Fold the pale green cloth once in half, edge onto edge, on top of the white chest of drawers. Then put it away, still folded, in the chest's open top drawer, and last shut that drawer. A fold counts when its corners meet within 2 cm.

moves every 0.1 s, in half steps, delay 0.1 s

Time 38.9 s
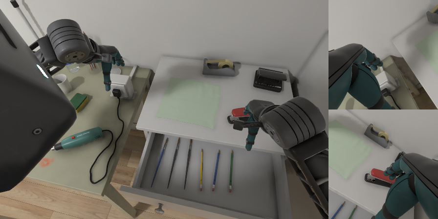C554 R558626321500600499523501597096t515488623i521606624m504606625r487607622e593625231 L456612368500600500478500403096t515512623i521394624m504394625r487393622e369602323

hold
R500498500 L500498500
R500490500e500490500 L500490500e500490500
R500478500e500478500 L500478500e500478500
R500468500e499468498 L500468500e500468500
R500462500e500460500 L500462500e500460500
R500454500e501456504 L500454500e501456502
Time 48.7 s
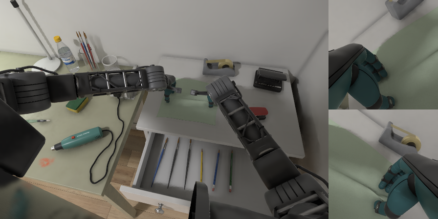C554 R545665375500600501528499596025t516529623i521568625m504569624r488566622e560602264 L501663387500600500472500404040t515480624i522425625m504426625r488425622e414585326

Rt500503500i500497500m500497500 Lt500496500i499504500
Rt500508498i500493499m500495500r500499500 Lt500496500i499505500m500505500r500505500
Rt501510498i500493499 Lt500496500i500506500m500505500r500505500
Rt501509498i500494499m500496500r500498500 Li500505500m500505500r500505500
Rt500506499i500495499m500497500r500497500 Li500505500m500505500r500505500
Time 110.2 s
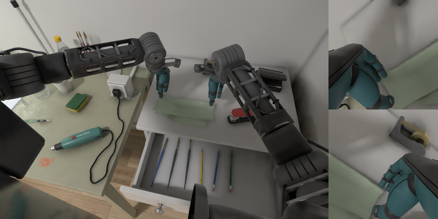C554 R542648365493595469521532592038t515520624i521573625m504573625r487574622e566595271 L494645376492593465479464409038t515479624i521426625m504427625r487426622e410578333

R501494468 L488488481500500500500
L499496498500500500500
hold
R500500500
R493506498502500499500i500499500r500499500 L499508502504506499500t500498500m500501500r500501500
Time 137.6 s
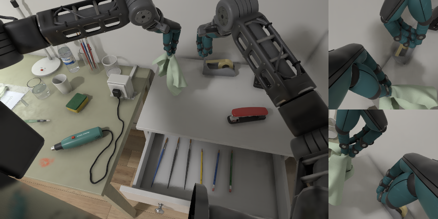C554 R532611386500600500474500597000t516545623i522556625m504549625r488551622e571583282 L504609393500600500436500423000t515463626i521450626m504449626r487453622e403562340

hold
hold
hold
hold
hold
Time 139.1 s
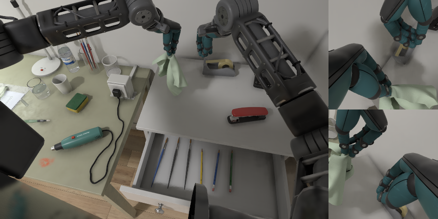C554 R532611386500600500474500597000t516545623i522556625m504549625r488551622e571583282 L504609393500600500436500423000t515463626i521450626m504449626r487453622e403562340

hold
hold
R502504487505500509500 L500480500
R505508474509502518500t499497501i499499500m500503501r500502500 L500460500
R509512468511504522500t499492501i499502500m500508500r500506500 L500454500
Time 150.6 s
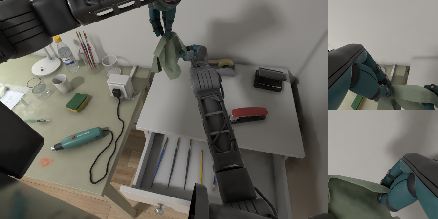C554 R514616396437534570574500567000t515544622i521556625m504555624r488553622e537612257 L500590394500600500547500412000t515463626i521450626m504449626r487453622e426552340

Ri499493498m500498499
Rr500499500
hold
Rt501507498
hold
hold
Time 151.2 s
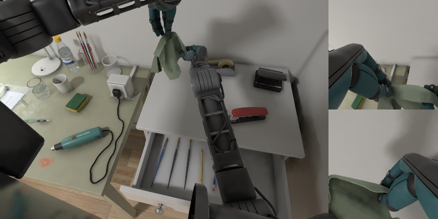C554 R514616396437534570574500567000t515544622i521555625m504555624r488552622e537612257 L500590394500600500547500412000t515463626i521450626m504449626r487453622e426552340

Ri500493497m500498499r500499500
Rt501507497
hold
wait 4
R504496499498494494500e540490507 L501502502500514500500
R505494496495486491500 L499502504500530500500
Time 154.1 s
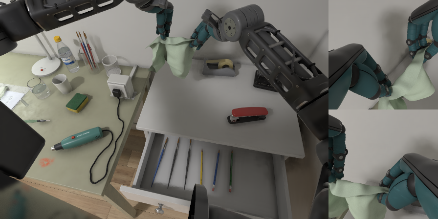C554 R523605393449585511514496599000t515545622i521555625m504554624r488551622e579576280 L499596398500600500447500415000t515463626i521450626m504449626r487453622e401557342

R505484503495480474500 L499508502500512500500
R502488501495480474500 L499506502500512500500
R499490502495480476500 L499504502500514500500
R499494502496482478500 L499502502500512500500
R501496502498488486500 Le499492502
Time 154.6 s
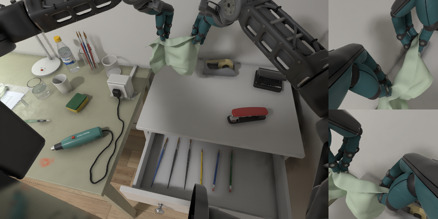C554 R525602393469595499494499600000t515545622i521555625m504554624r488551622e577569287 L498598399500600500437500422000t515463626i521450626m504449626r487453622e400557342

R500500500498496494500 L500500500500502500500
hold
hold
L502500499
hold
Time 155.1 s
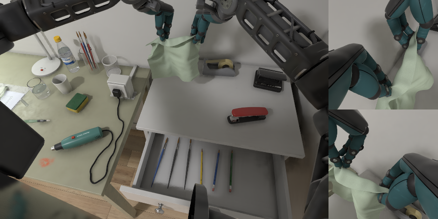C554 R525602393473596497491500600000t515545622i521555625m504554624r488551622e576569288 L498598399500600500436500423000t515463626i521450626m504449626r487453622e400556342

hold
hold
hold
hold
hold
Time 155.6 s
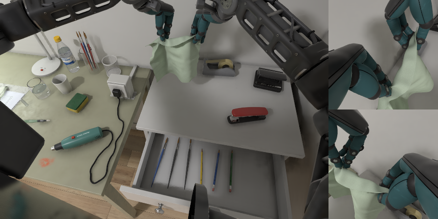C554 R525602393473596497491500600000t515545622i521555625m504554624r488551622e577569288 L498598399500600500436500423000t515463626i521450626m504449626r487453622e400556342

hold
hold
hold
hold
hold
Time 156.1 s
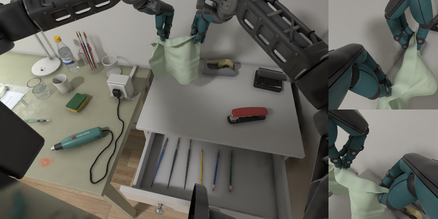C554 R525602393473596497491500600000t515545622i521555625m504554624r488551622e577569288 L498598399500600500436500423000t515463626i521450626m504449626r487453622e400556342

hold
hold
hold
hold
hold
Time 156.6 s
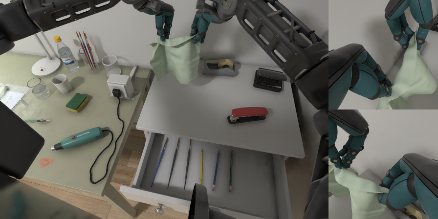C554 R525602393473596497491500600000t515545622i521555625m504554624r488551622e577569288 L498598399500600500436500423000t515463626i521450626m504449626r487453622e400556342

hold
hold
hold
hold
hold
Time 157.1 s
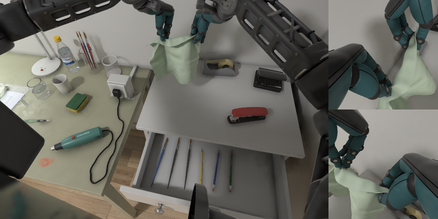C554 R525602393473596497491500600000t515545622i521555625m504554624r488551622e577569288 L498598399500600500436500423000t515463626i521450626m504449626r487453622e400556342

hold
hold
hold
hold
hold
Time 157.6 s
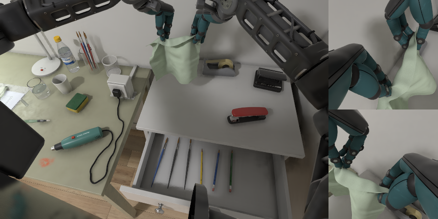C554 R525602393473596497491500600000t515545622i521555625m504554624r488551622e577569288 L498598399500600500436500423000t515463626i521450626m504449626r487453622e400556342

hold
hold
hold
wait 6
R515500523 L513500523
R530500545 L528502546
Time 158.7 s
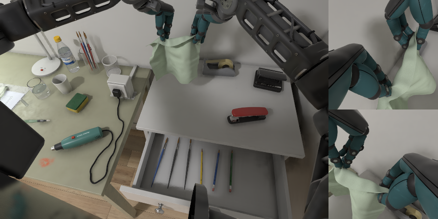C554 R525602393473596497491500600000t515545622i521555625m504554624r488551622e577569288 L499598400500600500436500423000t515463626i521450626m504449626r487453622e400556342

R534500551 L534502552
R529504543 L530504545500500500500
R525508536 L525508536
R524506533 L524508531
R520508525 L520510525
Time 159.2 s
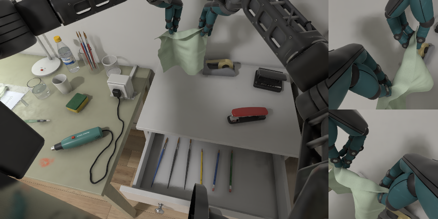C554 R533603405473596497491500600000t515545622i521555625m504554624r488551622e571566295 L507600412500600500436499423000t515463626i521450626m504449626r487453622e415554342

R518510520 L516512520
R514510513 L514514513
R512514505 L510516505
R506526498501500498500e503502497 L506528498
R503540495501500496500 L502542493500496500500
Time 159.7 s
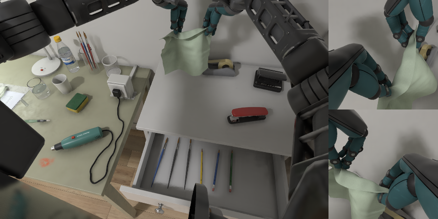C554 R538606409473596497491500600000t515545622i521555625m504554624r488551622e568565298 L511603416500600500436500423000t515463626i521450626m504449626r487453622e424554340

R503550489501500496500 L502554485
R501558483501500496500 L502560479500496500500
R498558473505500496500 L500560473
R499556467508502498500 L499556467502498499500e476528497
R497556455508502500500 L495556456
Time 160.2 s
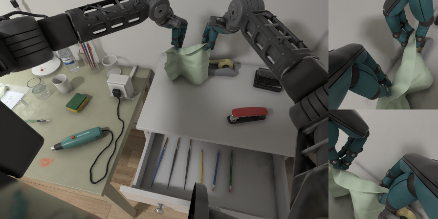C554 R538620404477597500491498600000t515545622i521555625m504554624r488551622e569570293 L511618410500600500439500421000t515463626i521450626m504449626r487453622e423561338

R495556447510500499500 L493556448500498500500
R495556441510500499500 L493556440
R494554437508500500500 L494554437498498501500
R492552438508500500500 L493552440
R495550441510500499500 L495552441500498500500e474528489
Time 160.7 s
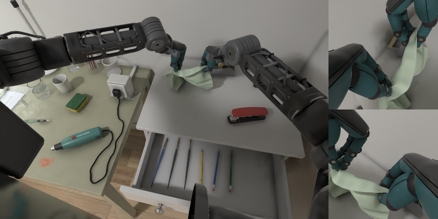C554 R536635389478597509491489599000t515545622i521555625m504554624r488551622e577580278 L509633395500600500440500420000t515463626i521450626m504449626r487453622e414570336

R496550443512500499500e520518442 L495550441e478526490
R498548442515500500500 L496548443500498500500
R497548440515500500500 L496546443498498501500
R497548438516502499500 L495546441498498501500
R496544443516502499500 L494544443500498500500
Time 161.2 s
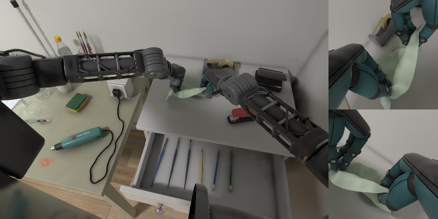C554 R535650372479595523491475596000t515545622i521555625m504554624r488551622e582588257 L508648378500600500442500419000t515463626i521450626m504449626r487453622e408579331

R497542447516500499500 L497540447500498500500
R499536454516500499500 L499536452500498500500
R498532459515502500500 L498530459500498500500e495516489
R498528465512502499500 L496526466500498500500e497512490
R500522471510502497500 L498522473500498500500e499512490
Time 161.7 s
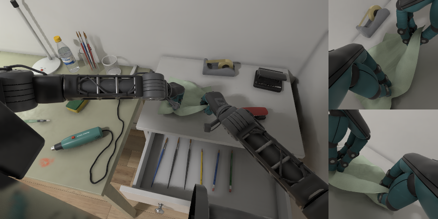C554 R534659360480591536492462592000t515545622i521555625m504554624r488551622e577596241 L507657365500600500443500418000t515463626i521450626m504449626r487453622e406585327

R501518475508502498500 L499520475500496500500
R498518478506502498500 L500516477
R497514484506500498500 L501514481500498500500
R500510487506500498500 L500510487500498500500
L502504493
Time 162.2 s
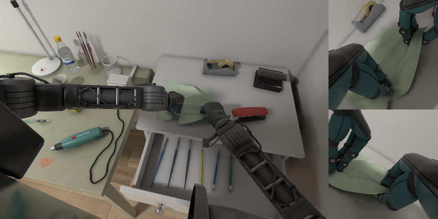C554 R534663355482589541491457590000t515545622i521555625m504554624r488551622e572600234 L507661360500600500445500416000t515463626i521450626m504449626r487453622e406588325

L499502498
hold
R500500500 L500500500
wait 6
L500508500
L500516500
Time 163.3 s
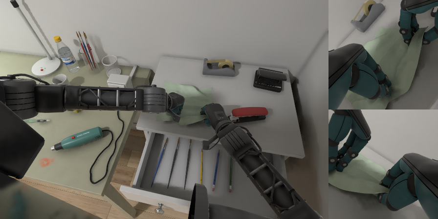C554 R534663354482589542492456589000t515545622i521555625m504554624r488551622e571601232 L507662359500600500446500416000t515463626i521450626m504449626r487453622e406589324

Rt501501500i500497499m500502500r500504500 Lt501489496i499501499m500498499r499493501
Rt500491502i500504500m500507501r500510500 L498508499t500507499i500485502m500490499r499479502
Rt500485503i500509501m500511501 Lt500519499i500477501m500477501r498470501
Rt500484502i500510501r500511500 Lt501523499i500473499m500481500r500480500
Rt500490501 Li500475497m500487500r502493498
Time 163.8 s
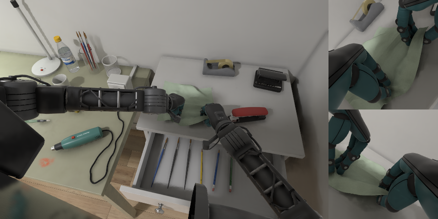C554 R534663355482589542492456589007t515537623i521559625m504560625r488559622e571601232 L507663359500600500446500416012t515468625i521444627m504439626r486434624e407589324

Rt500496500 Lt500507499i500481496m500492499r502496498
Lt500502500i500489498m500493500r501497499
Rt500497501 Li500499500m500493500
Ri500499500 Li500505502m500494500
Li500506502
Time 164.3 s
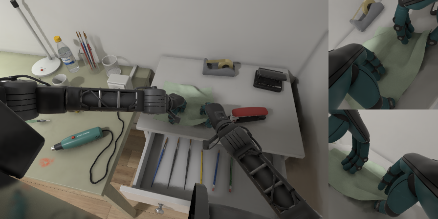C554 R534663355482589542492456589021t515529624i521566626m504565625r488566622e571601232 L507663360500600500446500416049t515483624i521417624m504422625r488423622e407589324

Lt500499500i500500501r500502500
Rt500497500 Lt500493499i500501500m500502500
Lt501488499i500504500m500505500r500502500
Rt500496500 Lt501485498i500506500m500506500
Li500506500m500505500r500502500
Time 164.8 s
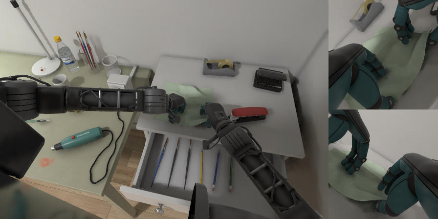C554 R534663355482589542492456589021t515529624i521565626m504565625r488566622e571601232 L507663360500600500446500416041t515478624i521421625m504422625r488424622e407589324

Rt499496501 Lt500496500m500504500r500504500
Lt500501501m500503500r500505500
R498496492t499495501i500502500m500502500r500502500 L498498499t499504501i500501500r500505500
R497488476 L498480499r500504500
R497478468t500494500i500503500m500502500r500503500 L498464501m500501500
